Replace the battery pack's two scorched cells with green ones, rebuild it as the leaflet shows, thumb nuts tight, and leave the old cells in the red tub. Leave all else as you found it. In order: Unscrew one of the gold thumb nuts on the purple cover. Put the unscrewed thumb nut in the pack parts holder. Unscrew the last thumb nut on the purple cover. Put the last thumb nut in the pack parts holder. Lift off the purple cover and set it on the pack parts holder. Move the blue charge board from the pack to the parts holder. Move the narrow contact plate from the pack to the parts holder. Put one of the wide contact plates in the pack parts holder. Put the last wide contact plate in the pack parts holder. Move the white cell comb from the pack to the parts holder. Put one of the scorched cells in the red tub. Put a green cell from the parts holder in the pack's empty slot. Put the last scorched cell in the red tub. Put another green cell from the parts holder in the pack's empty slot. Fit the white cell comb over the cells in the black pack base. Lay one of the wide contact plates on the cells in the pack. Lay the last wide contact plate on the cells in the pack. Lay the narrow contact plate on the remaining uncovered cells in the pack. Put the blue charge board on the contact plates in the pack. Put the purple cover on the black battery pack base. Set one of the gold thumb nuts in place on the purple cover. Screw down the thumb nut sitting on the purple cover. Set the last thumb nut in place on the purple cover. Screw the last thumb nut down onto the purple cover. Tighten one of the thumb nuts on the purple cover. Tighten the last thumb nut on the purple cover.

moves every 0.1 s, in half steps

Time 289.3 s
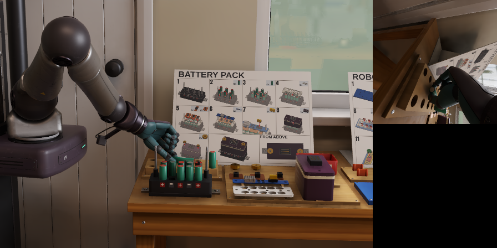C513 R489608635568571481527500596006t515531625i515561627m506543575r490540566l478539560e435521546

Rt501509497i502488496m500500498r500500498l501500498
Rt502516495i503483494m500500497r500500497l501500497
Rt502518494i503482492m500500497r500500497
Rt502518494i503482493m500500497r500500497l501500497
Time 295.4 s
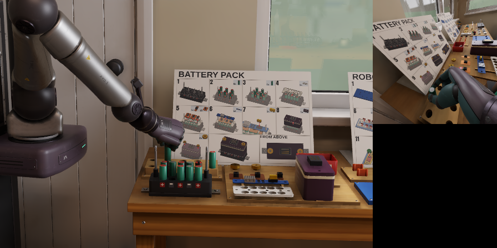C513 R485598640494570571599498510006t515531624i516559626m506545563r490543557l478542551e418505550

hold
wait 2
R498504501
R498508501
R498512501
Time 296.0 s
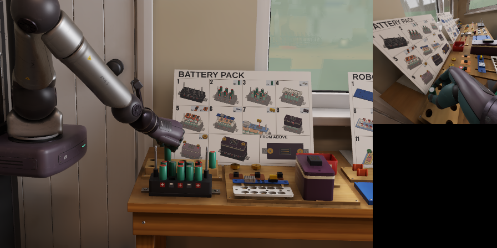C513 R485599641494570571599498511006t515531624i516559626m506545563r490543557l478542551e419505551

R500512500
R500514500
R500514500
R498514501
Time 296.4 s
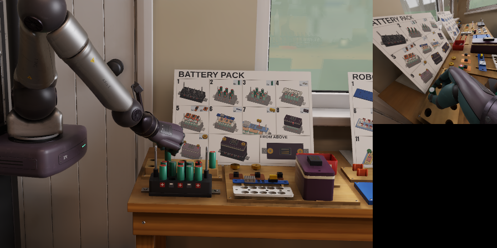C513 R486601640494570571599499510006t515531624i516559626m506545563r490543557l478542551e422504552

hold
hold
Rt500510497i501490496m500500501
Rt501511497i502488496
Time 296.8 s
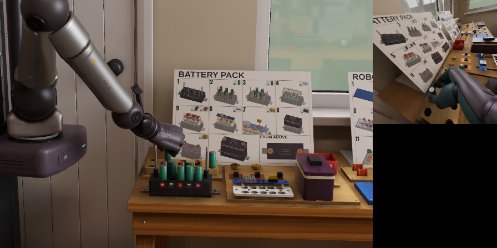C513 R486602641494570571599498510006t516531624i516559626m506545563r490543557l478542551e424504553

Rt501513496i502486495
Rt501511497i502488497m500500499
Rt500504499i500496499
Rt500499500i500501500m500500499
Rt500497500i500503499m500500501
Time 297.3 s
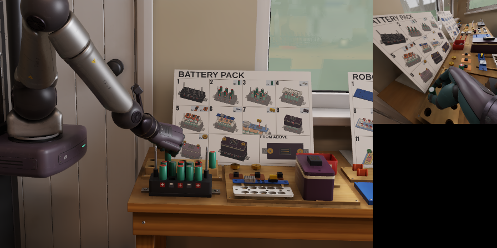C513 R486602641494570571599498510008t516530624i516561626m506545563r490543557l478542551e424504553

Rt500495500i500505499
R498498501t499486500i499516499m500499505r500499504l500500502
Rt499490500i499513500m500500504l501498505
Rt499495500m500499507l500499503
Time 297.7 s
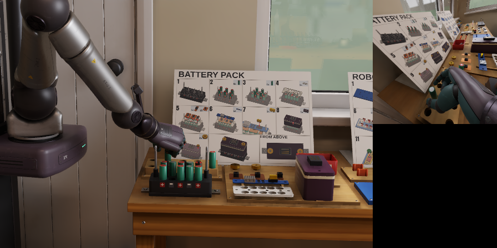C513 R486602641494570571599498510026t515519625i515574625m507544567r490542560l478541555e424504553

Ri500501500m500500506r500498504l501498505
Rm500499505r500498504
Rm500500503
Rr500500502l500500502
R498496501
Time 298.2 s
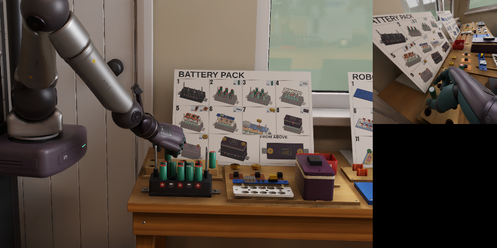C513 R486602641494570571599498510025t515519625i515575625m507543574r490540564l479539559e424504553

R498478501r500501502
R496460501499498498500
R496458501492492495500e441550441
R496468501483482489500e453598415
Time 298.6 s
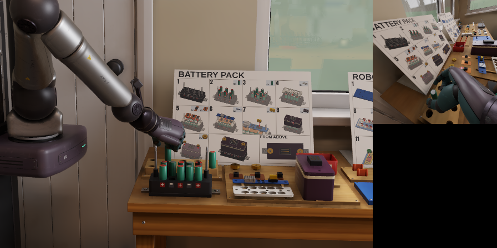C513 R485597641493571570599498512025t515519625i515575625m507544574r490541566l478539560e418506549

R499480503478474487500e472622410
R503486501475472484500e491608431
R501490504475470484500
R500490506473470485500
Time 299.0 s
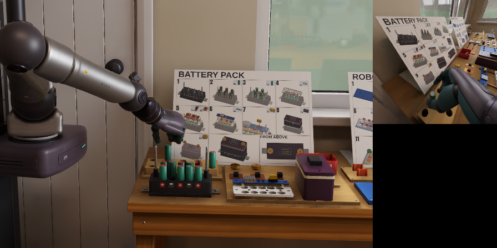C513 R485595641490581558596492528025t515519625i515575625m507544574r490541566l478539560e415524536

R498490507474470486500
R498490507474470486500
R498492505474470486500
R498492505473470485500
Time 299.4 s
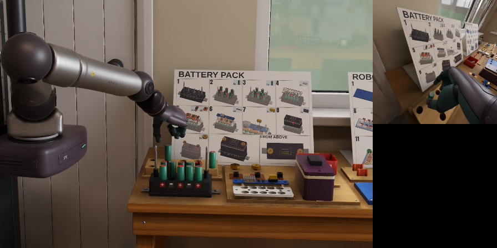C513 R485594641488590542588491546025t515519625i515575625m507544574r490541566l478539560e418528535

R498492505475470484500
R498492507475470484500
R497494508474470486500e530496510
R497494508474472486500
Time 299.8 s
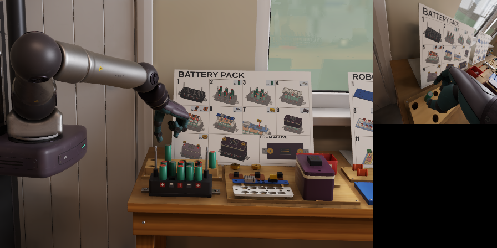C513 R485593641490596525578491563025t515519625i515575625m507544574r490541566l478539560e423528537

R496494506474472486500
R496494506475470484500
R496494506473470485500
R496494506475472486500
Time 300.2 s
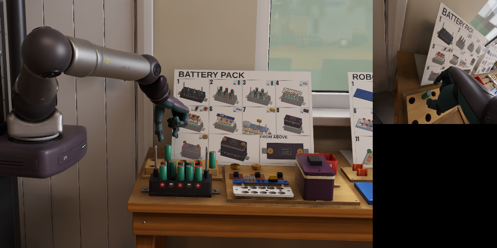C513 R485592642496600508565496576025t515519625i515575625m507544574r490541566l478539560e427525540

R497496503481480490500
hold
R498498501
R498498501
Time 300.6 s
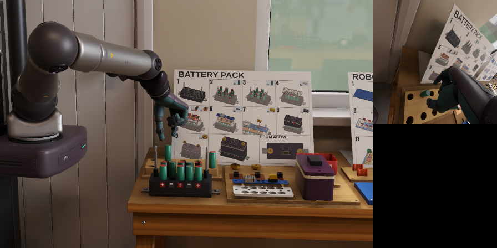C513 R485592642500600500558500582025t515519625i515575625m507544574r490541566l478539560e430523541

hold
R498502501t500505500i500495500
R498518501e507508497
R496536501t500505500i500495500e513510499
R496546501t500505500i500495500
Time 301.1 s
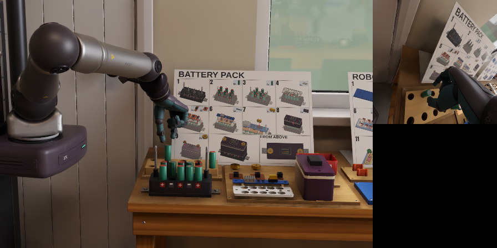C513 R485595642500600500558500582018t515524625i515570625m507544574r490541566l478539560e431524541

R496542500t500505500i500495500
R498528501t500505500i500495500
Rt500505500i500495500
Rt500504500i501495500
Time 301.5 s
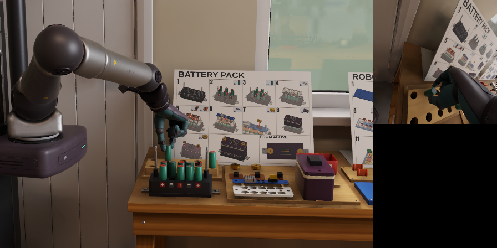C513 R485601642500600500558500582009t515530625i515564626m507544574r490541566l478539560e432525542

Rt500505500i501495500
Rt500501500i500498500
Rt500505498i500495498r500500499l500500499
Rt500510496i501490496m500500497r500500497l500500497
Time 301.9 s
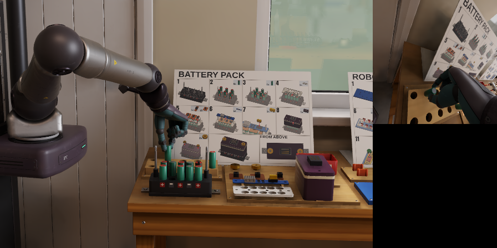C513 R485601642500600500558500582006t515532625i515562626m507544574r490541566l478539560e432525542

Rt501514496i502487496l501500497
Rt501513496i502488496m500500497r500500497
R497496499m500500497r500500497l501501498
R496480500m500500497l501500498
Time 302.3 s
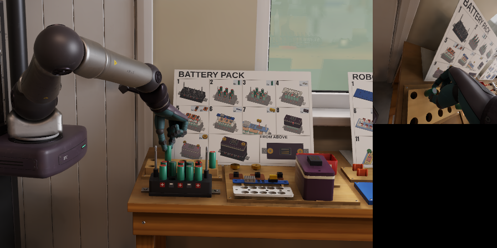C513 R485601642500600500558500582004t515533624i516561625m507544570r490541562l479540556e432525542

R498458501m500500497r500500497l500500498
R498438501m500500497l500500498
R499428498m500500497r500501497l500500498e480496493
R499428485e473506485
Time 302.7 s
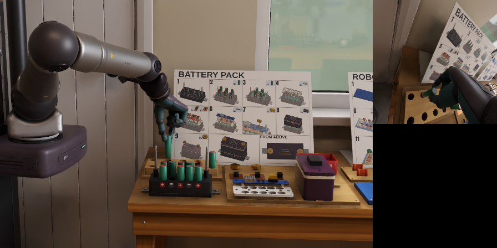C513 R485592642500600500558500582004t515533624i516561625m507544566r490541559l479540553e429523542

R501432470m500500497r500501498l500501498e466516479
R503444441e449532468
R505456412t502512496m500501498r499501498e435548458
R506464391e424558456
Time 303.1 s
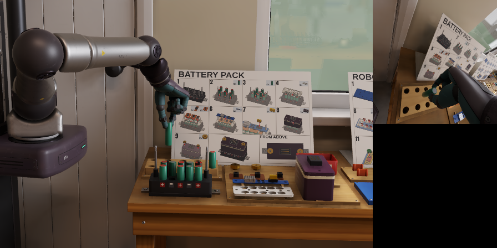C513 R486582633500600500558500581005t515533624i516561625m507544563r490542557l478541552e421528536

R507468382e423558461
R508470379e429554469
R509470377e435550475
R507470378e442544481
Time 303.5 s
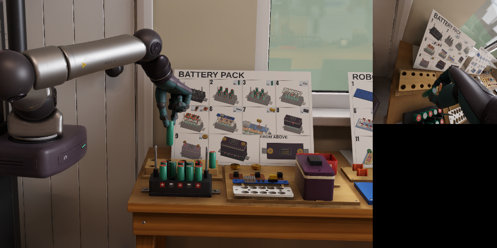C513 R487576612500600500558499582005t516533624i516561625m507545563r490542556l478541551e408538530

R508474379
R506498397
R506526421
R504546454
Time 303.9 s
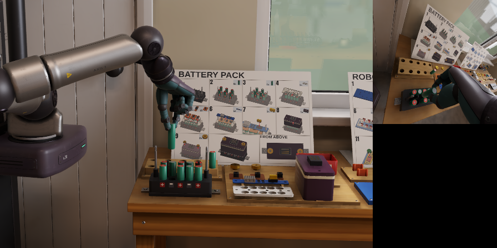C513 R489574595500600501558499582005t516533624i516561625m507545563r490542556l478541551e400544528

R500548478
R498534494
R498516501e499512498
hold
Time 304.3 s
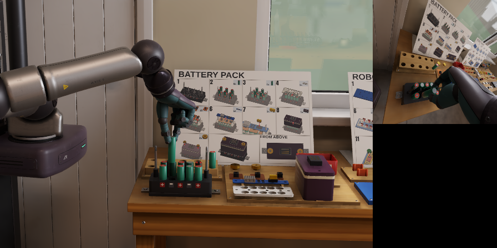C513 R489582591500600500558500582005t516533624i516561625m507545563r490542556l478541551e399548527

hold
hold
R498512501499500498500
R496528501500500496500
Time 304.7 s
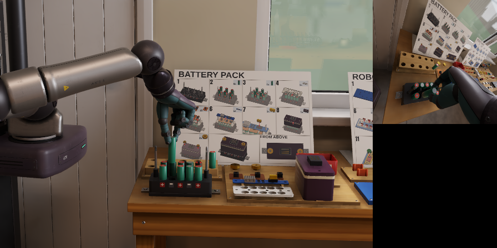C513 R489582591500600500558500582005t516533624i516561625m507545563r490542556l478541551e399548527

R496544501
R496548501
R499542503
R499530503e497520497
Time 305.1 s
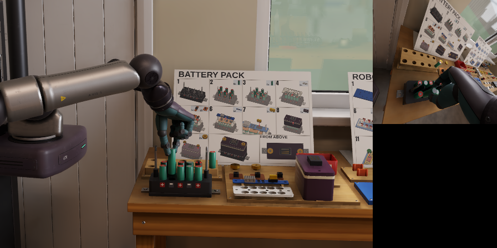C513 R489590591502600500558499582005t516533624i516561625m507545563r490542556l478541551e397552527

R501518502
R498510501
R498506501
R498506501
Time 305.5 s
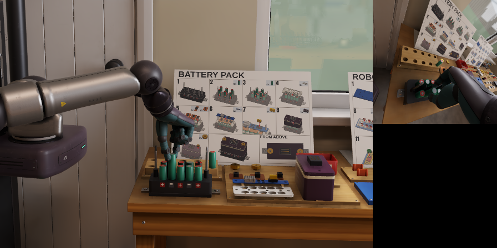C513 R489593591502600501558499582005t516533624i516561625m507545563r490542556l478541551e397554527

hold
hold
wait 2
R499500503
R499506503
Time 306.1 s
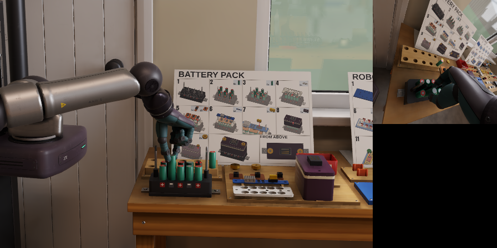C513 R489594591502600501558499582005t516533624i516561625m507545563r490542556l478541551e397554527

R498510501
R498512501
R498512501
R499514503
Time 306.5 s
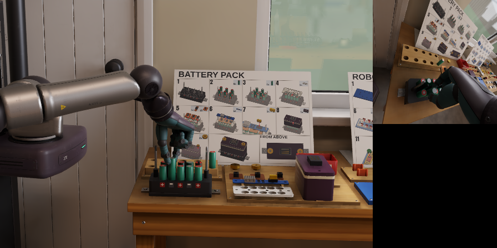C513 R489596591502600500558499582005t516533624i516561625m507545563r490542556l478541551e397555527

R499514503
R498514501
R498512501
R498512501
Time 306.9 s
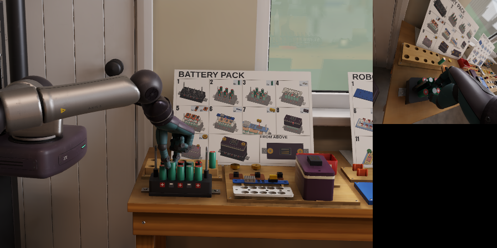C513 R489598591502600501558499582005t516533624i516561625m507545563r490542556l478541551e397556526

R498514501
R498512501
hold
hold
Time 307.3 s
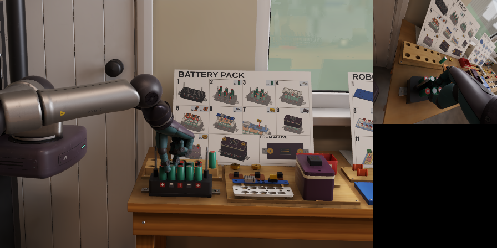C513 R489600591502600501558499582005t516533624i516561625m507545563r490542556l478541551e397557526

hold
R500500500t501510497i502490497r500501499l500501499
Rt500504499i500496499l500501500
Rt500499500i500501500r500499500l500500501
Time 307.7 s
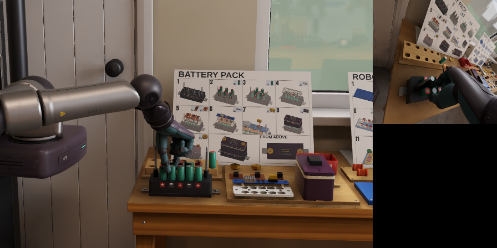C513 R489601591502600501558499582006t516532624i516561625m507545563r490543556l478542551e397557526

R498496501t500497500i499503500r500499500l500499501
R499480503t500497500e502500499
R499458503
R499434503i500501500m500500502r500500502l501500501
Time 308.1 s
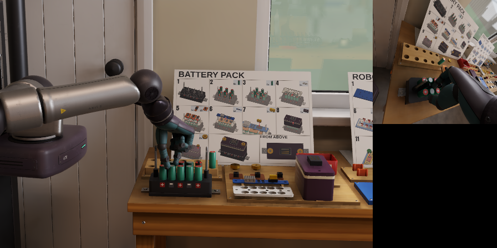C513 R489598591502600501558498582010t515530624i515564625m507545563r490542556l478541552e397557526

R501420502t500499500i500501500m500498504r500501504
R510428509495502493500t500499500i500501500m500499503r500499504l501498505
R523448517489504487500t500499500m499499507e519458506
R535478525481508479500r500498504l500499503e522458507
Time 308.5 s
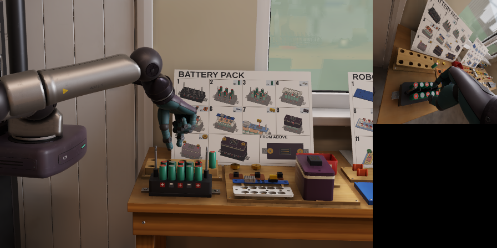C513 R492585592506600497559499581011t515529624i515566625m506543569r490541561l478539556e398549527

R543500529477510474500l500500502e524456508
R546516532474512471500m500500502r500499503e525448510
R548520531473512469500m500500502r500500502l501500502
R545520530476512471500m500500502r500500502
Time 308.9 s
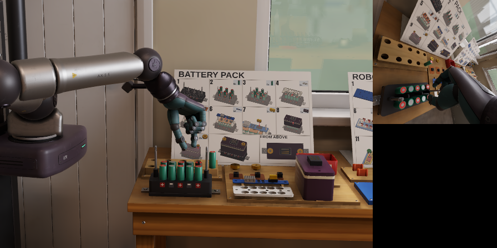C513 R499587596519597483564501577011t515529624i515566625m506543572r490539564l478539558e404540529

R540518528479508474500m500501502l501500502
R525512521487506482500r500501501l500500501
hold
hold
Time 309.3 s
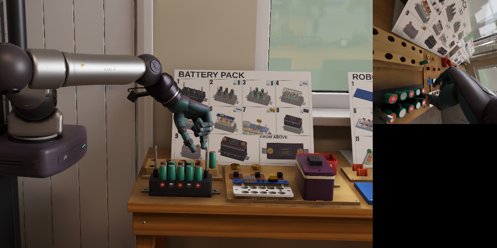C513 R505589599530591473567500574011t515529624i515566625m506544574r490540566l479539560e409533532

hold
hold
R500524500
R498550501
R499562503e512528491
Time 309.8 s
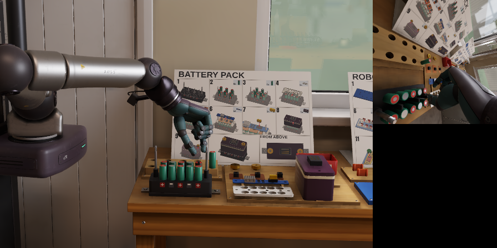C513 R506593599530591473567500574011t515529624i515566625m506544574r490540566l479539560e409534531

R499556503e512530491
R499534503
R498516501
hold
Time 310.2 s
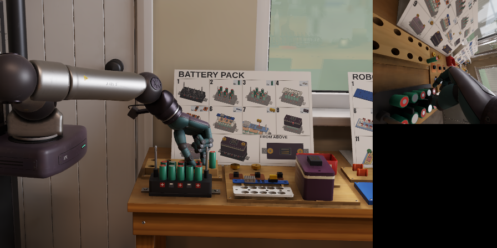C513 R506600599530591473567500574011t514529624i515566625m506544574r490540566l479539560e411538530

Rt501499501
hold
Rt501504501i500495500
Rt501505500
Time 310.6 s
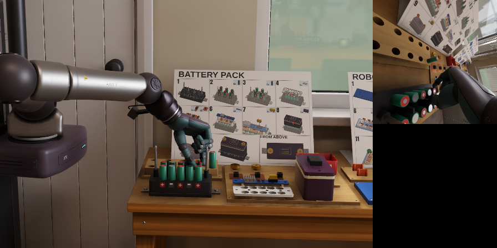C513 R506600599530591473567500574008t514530625i515563626m506544574r490540566l479539560e411538530

Rt501506500i500495500
Rt501502499i500499499
Rt501507498i501493498m500500499r500500499l500500499
Rt502513496i502488496m500500497r500500497l501500497
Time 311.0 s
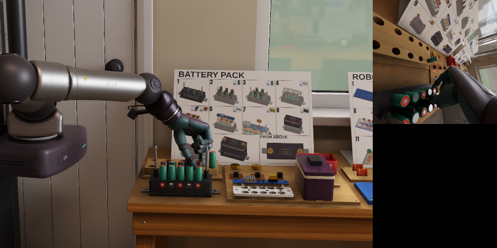C513 R505600599530591473567500574006t514532625i515562625m506544574r490540566l478539559e411538530

R499496503t502516495i502486496
R499476503t501511497i501491498m500500497r500500497l501501497
R497452503t501507498i501495499m500500497r500500497l501500497
R498430501m500500497l500500498e486468508
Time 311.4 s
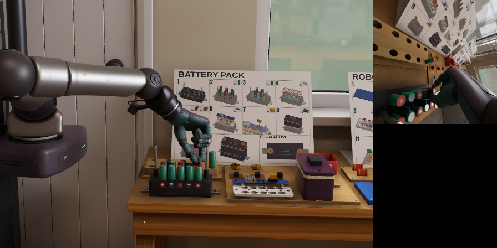C513 R505596599530591473567500574005t514532624i516561626m506544570r490540561l479539555e410536531

R498420501m500500497r500500497l500500498e484470508
R498414501m500500497r500501498e486472508
R498412501e486472509
R499412503m500500498r500501499l500501499e493474509
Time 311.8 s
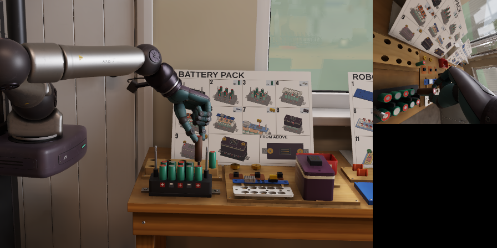C513 R505581599530591473567500574005t514533624i516561626m506544567r490541559l479540554e408531532

R504416505499498498500
R525432514497494497500
R550454526495490493500
R582486542494486489500e585494517
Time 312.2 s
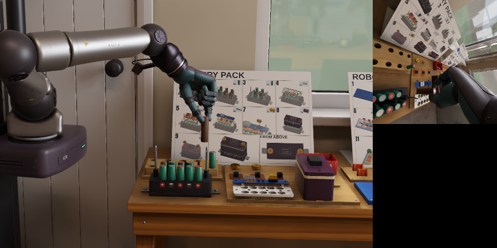C513 R509571601532591472565500576005t514533624i516561626m507544566r490541558l478540553e411527534

R603508551492482484500e604506521
R614522558491478482500i501493497r499501499
R619524560491478482500t502509498i501492497m500500499l500501499
R619526560491478482500t502510497i501490497m500501498r500501498e612526537
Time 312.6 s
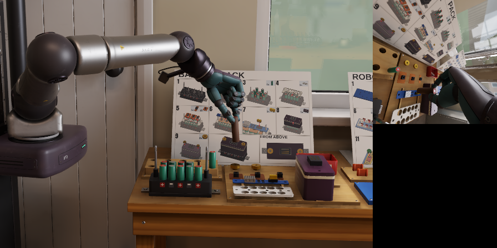C513 R531574612545585473555498584005t515533624i516561625m507544565r490542558l478541552e429528539

R619526560490478480500t502512497i501489497l500501499e609536540
R619528560492478479500t502513496i502488496m500500498e604544542
R619528560492478479500t501514495i502486495m500500499r500501499l500500499e599546546
R619528560490478480500e597548553
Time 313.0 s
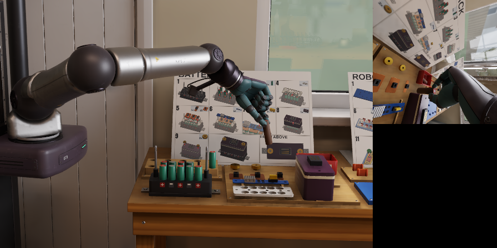C513 R552578622557579475543497590005t515533624i516560625m507545563r490543556l478542551e448535546

R618528558490478480500e593550559
R618528558490478480500t502514496e588556563
R618526558491478482500e584562569
R617526556491478482500
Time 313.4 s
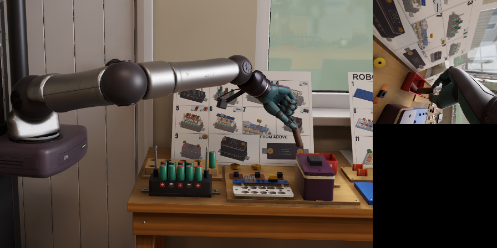C513 R574583632567571479531499595005t515533624i516560625m507545563r490543556l478542551e463543557

R612528554493478481500
R588532541494482485500
R559532527496488489500
R528522513
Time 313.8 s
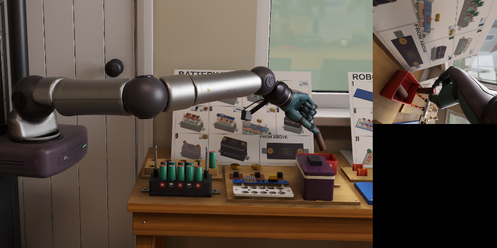C513 R589588639574565484521500598005t515533624i516560625m507545563r490543556l478542551e474553569

Rt501512496i502489496
R500502500t501508498i501493498
Rt501506499i501495499
Rm500500501r500499501l501500501
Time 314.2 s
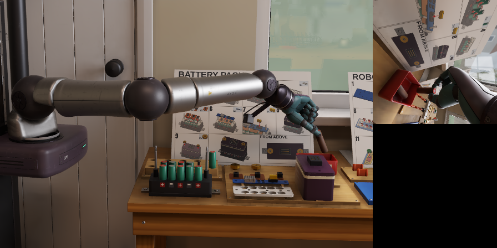C513 R589589640575564484521500598006t515533624i516561625m507545563r490543556l478542551e475554570

Ri501494498
Rm500499502r500499501
R497496499
hold
hold
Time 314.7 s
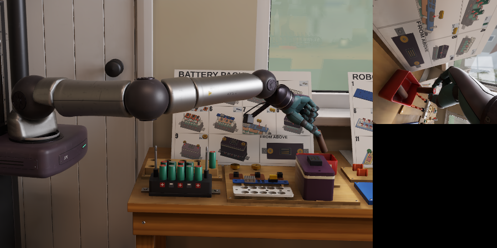C513 R589589640575564484521500598005t515532625i516561625m507544565r490542557l478541552e475554570

R499512496
R500530496e499524498
R500544496e502532499
R501548497
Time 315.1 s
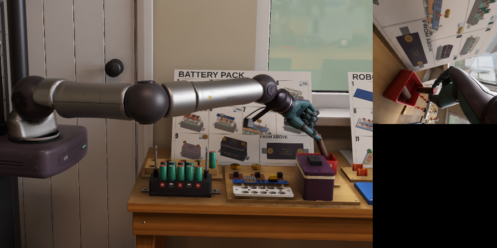C513 R590593639575564484521500598005t515532625i516561625m507544565r490542557l478541552e475557570

R499542498
R497536499
R497522499
hold
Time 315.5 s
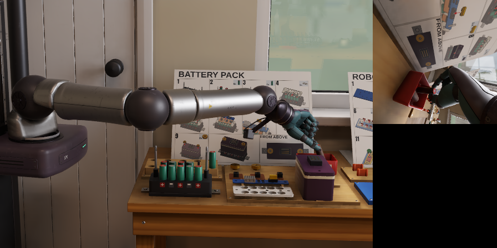C513 R590600639575564484521500598005t515532625i516561625m507544565r490542557l478541552e475560570

hold
hold
Rt500505499i500495499l500500501
R497500499t500502500i500498500l500500501
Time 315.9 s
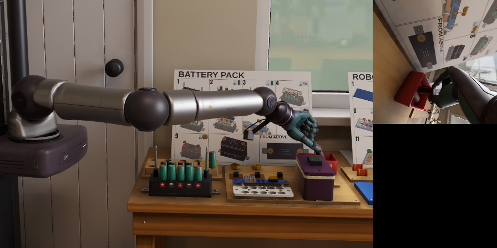C513 R590600639575564484521500598006t515532625i515562625m507544565r490542557l478541552e475560570

Rt500499500i500501500l500500499
R497494499t500497500i500503500l500500499
R497474499t500495500i500505500
R496452500t500484499i500515500m500500502r500500503l500500501
